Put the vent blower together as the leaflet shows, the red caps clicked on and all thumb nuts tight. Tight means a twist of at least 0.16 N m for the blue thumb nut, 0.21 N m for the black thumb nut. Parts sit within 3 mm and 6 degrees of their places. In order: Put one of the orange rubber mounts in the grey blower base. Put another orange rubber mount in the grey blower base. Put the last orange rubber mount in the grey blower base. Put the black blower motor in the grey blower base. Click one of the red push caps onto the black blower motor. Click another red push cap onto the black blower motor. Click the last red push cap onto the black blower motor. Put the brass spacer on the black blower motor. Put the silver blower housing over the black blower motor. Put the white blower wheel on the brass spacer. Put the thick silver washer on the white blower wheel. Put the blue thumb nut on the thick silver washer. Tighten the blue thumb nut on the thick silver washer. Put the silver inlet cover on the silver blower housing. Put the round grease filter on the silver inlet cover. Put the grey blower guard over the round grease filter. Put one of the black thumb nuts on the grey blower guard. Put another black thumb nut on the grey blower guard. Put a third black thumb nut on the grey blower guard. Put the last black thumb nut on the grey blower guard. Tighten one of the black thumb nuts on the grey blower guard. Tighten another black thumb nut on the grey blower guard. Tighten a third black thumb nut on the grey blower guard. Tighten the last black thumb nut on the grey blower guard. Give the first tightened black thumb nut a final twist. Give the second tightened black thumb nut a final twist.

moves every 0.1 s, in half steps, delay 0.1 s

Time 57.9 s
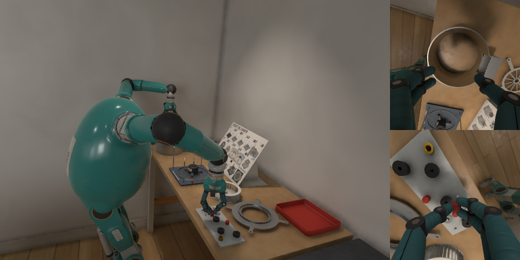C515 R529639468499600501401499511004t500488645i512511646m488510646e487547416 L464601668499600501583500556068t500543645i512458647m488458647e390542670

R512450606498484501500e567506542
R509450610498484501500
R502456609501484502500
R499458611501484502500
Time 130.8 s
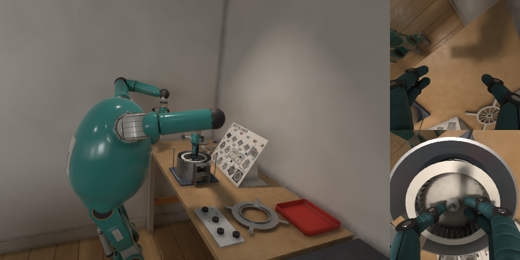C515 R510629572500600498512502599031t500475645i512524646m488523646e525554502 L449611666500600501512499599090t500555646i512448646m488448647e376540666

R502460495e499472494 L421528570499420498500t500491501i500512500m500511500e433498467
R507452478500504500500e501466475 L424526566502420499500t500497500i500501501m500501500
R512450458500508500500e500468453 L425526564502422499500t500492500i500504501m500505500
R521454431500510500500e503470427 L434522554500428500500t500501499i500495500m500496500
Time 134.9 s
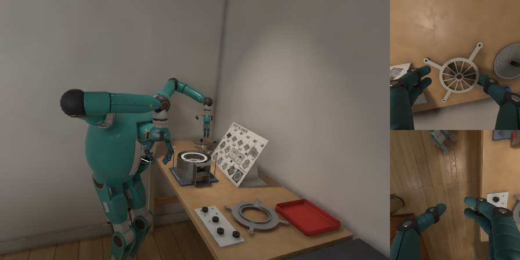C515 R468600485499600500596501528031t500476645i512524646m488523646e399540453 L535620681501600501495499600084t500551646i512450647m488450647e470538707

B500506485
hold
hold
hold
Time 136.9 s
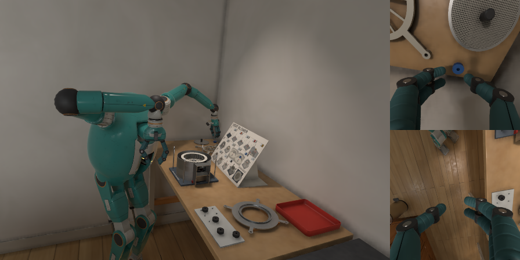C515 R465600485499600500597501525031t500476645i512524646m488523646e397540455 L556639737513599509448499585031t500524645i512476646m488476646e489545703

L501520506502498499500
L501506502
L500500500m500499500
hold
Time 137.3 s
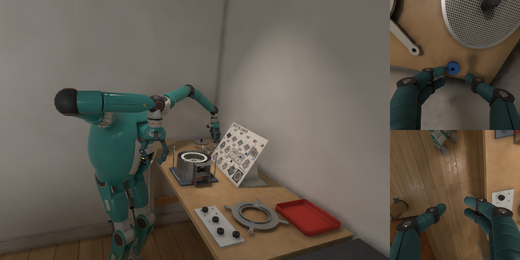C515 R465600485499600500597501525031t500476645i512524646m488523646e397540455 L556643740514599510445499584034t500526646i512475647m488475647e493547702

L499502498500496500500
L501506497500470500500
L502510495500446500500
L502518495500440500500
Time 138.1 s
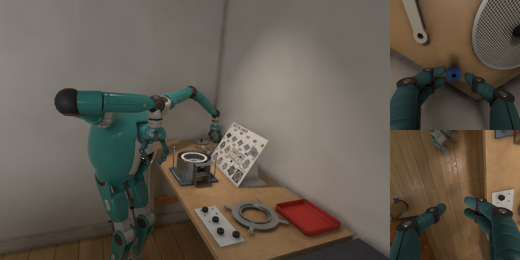C515 R465600485499600500597501525031t500476645i512524646m488523646e397540455 L557649739508598516414499551035t500526646i512475647m488475647e498549699

Lt500494500i500505500m500506500
Lt500494500i500505500m500506500
Lt500494500i500505500m500506500
Lt500499500i500505500m500501500
Lt500495498i500503499m500504498
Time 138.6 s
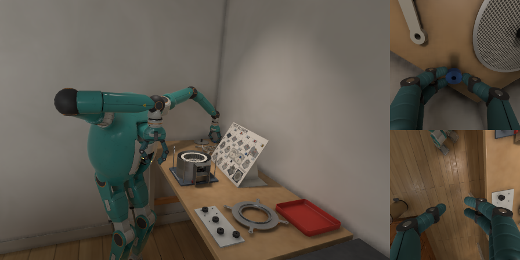C515 R465600484499600500597501525031t500476645i512524646m488523646e397540455 L556650739508598516414499551023t500520647i512480647m488481648e499550699

Lt500489495i500507497m500509496
Lt500483493i500511496m500513495
Li500512496
Lm500513496
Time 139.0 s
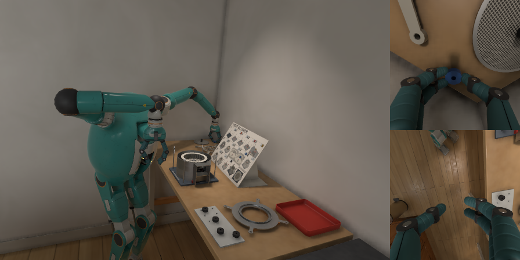C515 R465600485499600500597501525031t500476645i512524646m488523646e397540455 L556650740508598516414499551020t500518645i512481646m488481647e499550699

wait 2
L500478496
L499456489498504501500
L490442467497514499500
L483438441500526500500e431460527
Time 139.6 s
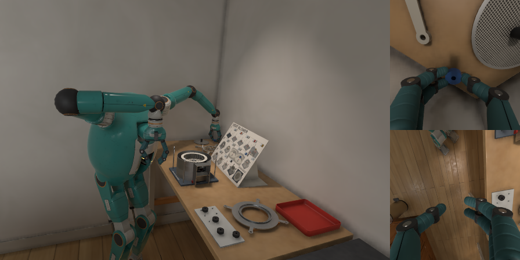C515 R465600485499600500597501525031t500476645i512524646m488523646e397540455 L556646738508598516414499552020t500518645i512481646m488481647e496547701

L478434417500534500500e426458522
L474438401500538500500e430462516
L471446391500538500500e436472511
L469450388498538501500e447478507
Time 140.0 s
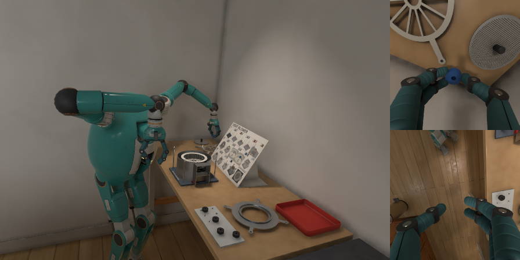C515 R465600485499600500597501525031t500476645i512524646m488523646e397539455 L552632722512598514429499570020t500518645i512481646m488481647e480539706

L468454386497538504500e458484506
L466458385499536503500e468488503
L467464384498536501500e479492502
L469466383496536502500e489496501
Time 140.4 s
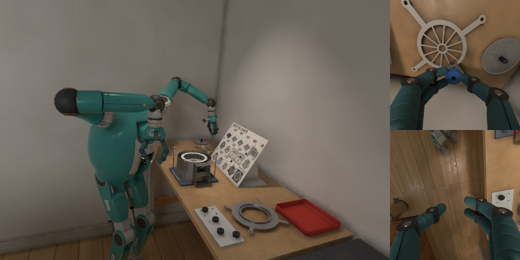C515 R465600485499600500597501525031t500476645i512524646m488523646e397540455 L544621694515598510455498589020t500518645i512481646m488481647e469534707

L469466383496536502500
L466470382499536503500
L468470381499536503500e526510498
L468472381499534503500e538514496
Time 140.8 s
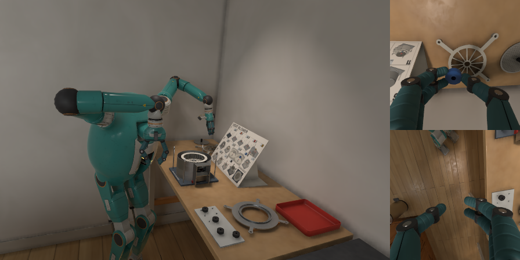C515 R465600485499600500597501525031t500476645i512524646m488523646e397539455 L537613668516598505481498598020t500518645i512481646m488481647e471535706

L469476383498534501500e552514491
L469476383496536502500
L468478381496536502500
L469482379499536503500
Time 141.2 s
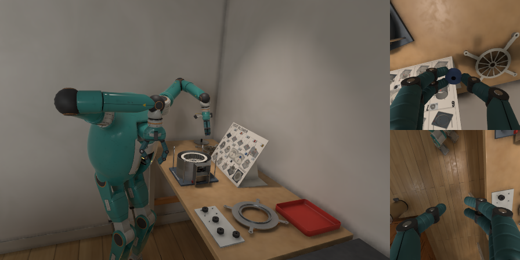C515 R465600485499600500597501525031t500476645i512524646m488523646e397539455 L531607641517599500507499600020t500518645i512481646m488481647e485538703

L470484381499538503500
L470488381498538501500
L469490379498538501500
L469494379498538501500e603522404
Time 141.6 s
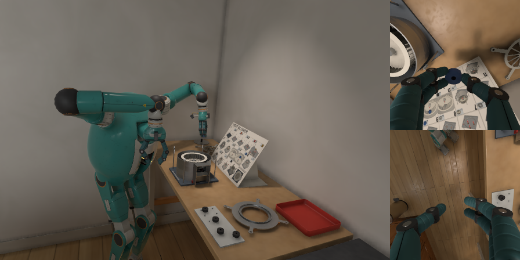C515 R465600485499600500597501525031t500476645i512524646m488523646e397539455 L525604618515599496532499595020t500518645i512481646m488481647e503542694

L472500380498538501500e592518390
L472508380498540501500e581522382
L472520384498542501500e567528380
L474532392498540501500e551528388
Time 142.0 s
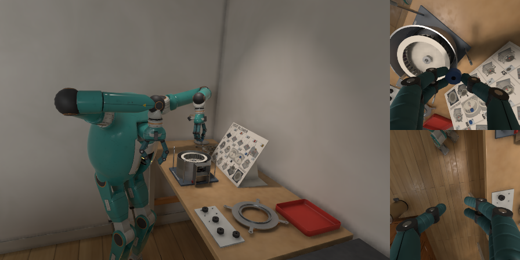C515 R465600485499600500597501525031t500476645i512524646m488523646e397540455 L518605588512599491561500579020t500518645i512481646m488481647e527548663

L478544414498534501500
L486552442498528501500
L492550471498516501500
L497540490
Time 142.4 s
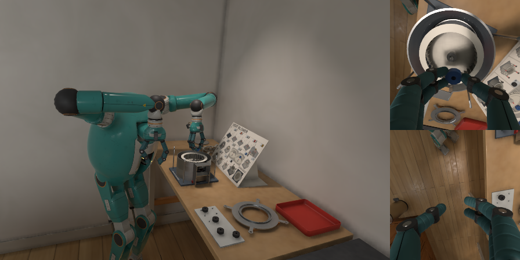C515 R465600484499600500597501525031t500476645i512524646m488523646e397540455 L514615571509599488578501562020t500518645i512481646m488481647e533555648

L499522498
L499508498
L500500500
hold
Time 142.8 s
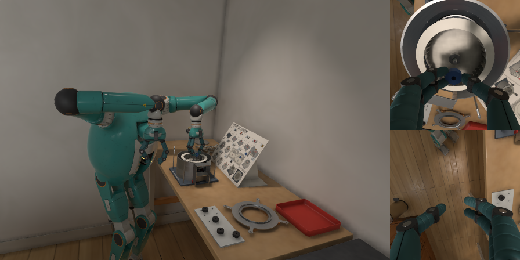C515 R465600485499600500597501525031t500476645i512524646m488523646e397539455 L514619570509599488579501562020t500518645i512481646m488481647e533557648

hold
hold
L495506507
L490514516
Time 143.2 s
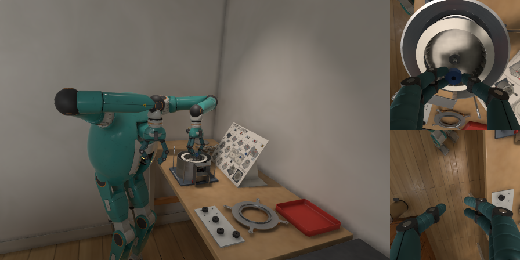C515 R465600485499600500597501525031t500476645i512524646m488523646e396539455 L513620571509599488579501562020t500518645i512481646m488481647e533557648

L490520516498500501500
L492520511
L496516505
L498514501
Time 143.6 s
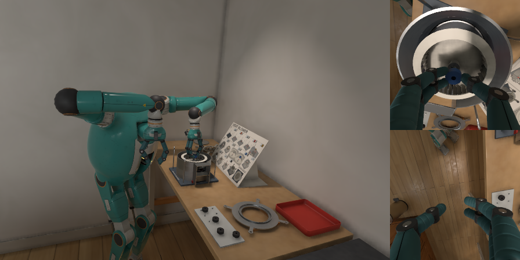C515 R465600485499600500597501525031t500476645i512524646m488523646e397539455 L512623573509599487579501562020t500518645i512481646m488481647e533559650

L500512500
L500510500
hold
hold
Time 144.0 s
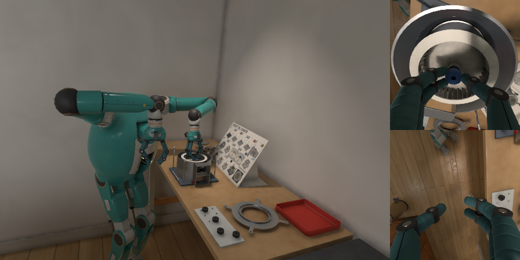C515 R465600485499600500597501525031t500476645i512524646m488523646e396539455 L512626573509599487579501562020t500518645i512481646m488481647e533561650

hold
Lt500493498i500506498m500507498
Lt500499500i500501500m500501500
Lt500501500i500498500m500499500
Lt500503500i500497500m500497500
Lt500503500i500496500m500496500
Lt500506500i500495500m500494500
Li500497500m500496500
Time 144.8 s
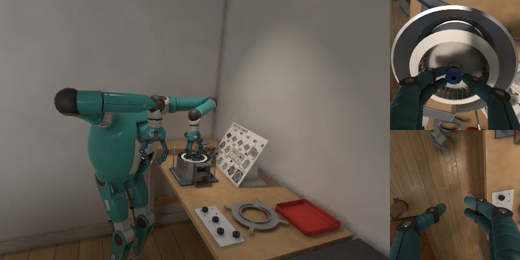C515 R465600485499600500597501525031t500476645i512524646m488523646e397539455 L512626573509599487579501562027t500522646i512477647m488478647e533561650

hold
hold
hold
L502500499503500501500
L502500499509500504500m500500499
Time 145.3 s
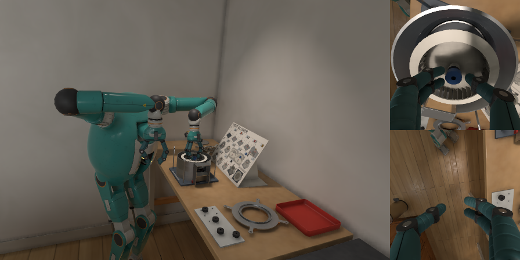C515 R465600485499600500597501525031t500476645i512524646m488523646e397539455 L512626573508599487579501562035t500526646i512475647m488474647e533561650

L501500497511498508500
L501500497511498508500
L502500499513498507500
L500500500513498507500
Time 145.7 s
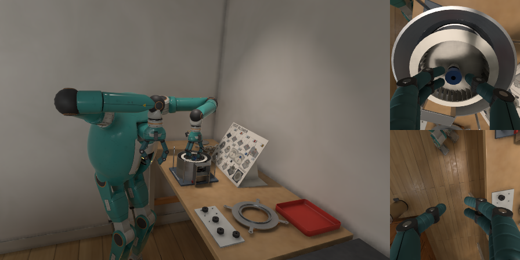C515 R465600485499600500597501525031t500476645i512524646m488523646e397539455 L512626573503600495578500563035t500526646i512475647m488474646e534561646

L500500500510498506500t500494500i500505500m500505500
hold
Lt500494500i500505500
Lt500494500i500505500m500505500
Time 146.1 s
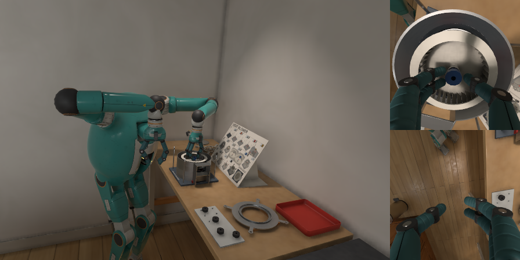C515 R465600485499600500597501525031t500476645i512524646m488523646e397539455 L512626573500600501577500564026t500521646i512478647m488478646e534561644

Lt500494500i500505500
Lt500495498i500504499m500503499
Lt500485493i500512495m500511496
Lt500476488i500519492m500519493
L502500499500526500500t500474486i500521491m500521492
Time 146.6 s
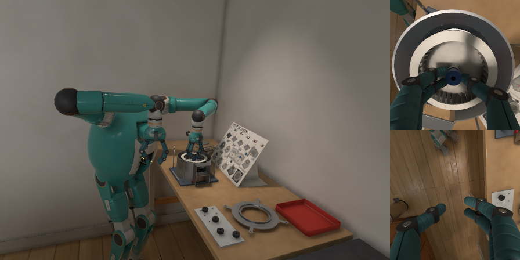C515 R465600485499600500597501525031t500476645i512524646m488523646e397540455 L512626573500600501577500564020t500517645i512481646m488480646e534561644

L501500497498570501500t500474486i500521491e500496500
L501500497498602501500t500474487i500522491m500521492
L499500498499612498500
L499500498499612498500
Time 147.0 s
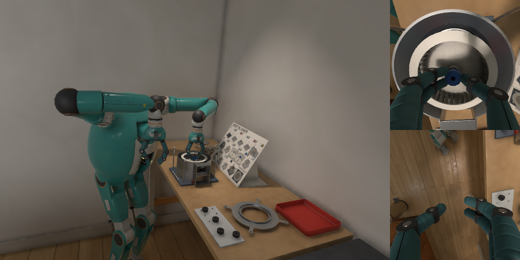C515 R465600485499600500597501525031t500476645i512524646m488523646e397540455 L512626573499600501599501513019t500517645i512481646m488480646e534561644

L499500498498612501500
L497500499498614501500e499496498
L497500499499614498500
L497500499499612498500
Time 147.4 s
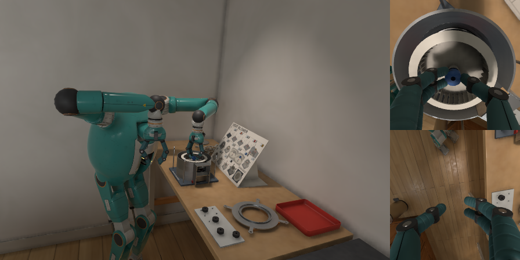C515 R465600485499600500597501525031t500476645i512524646m488523646e396539455 L512626572499600501575501434019t500517645i512481646m488481646e534561643

L497500499498612501500
L496500502498612501500
L496500502497612499500
L496500502499612498500e500496500
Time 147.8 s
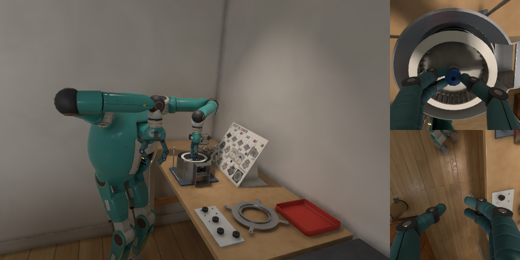C515 R465600484499600500597501525031t500476645i512524646m488523646e396539455 L511626572499600501489500401019t500517645i512481646m488481646e534562643

L497500504499612498500
L499500503498612501500
L499500503498612501500
L500500504497612499500
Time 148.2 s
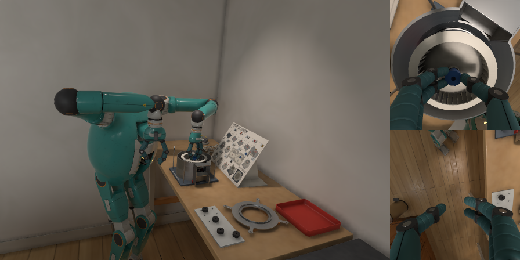C515 R465600484499600500597501525031t500476645i512524646m488523646e396539455 L511626572499600501424500434019t500517645i512481646m488481646e534562643

L500500504497612499500e500496504
L502500504500612500500
L502500504500614500500
L504500503498614501500
